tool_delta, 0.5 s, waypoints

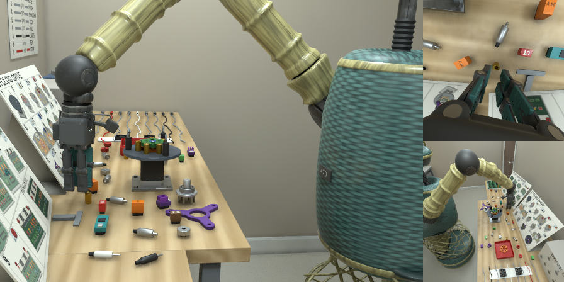R -278 325 917, -1 100 0, -3 0 -100, 22. Camera 375, 1 23 97, 100 -5 0

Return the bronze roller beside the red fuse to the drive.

R501500519
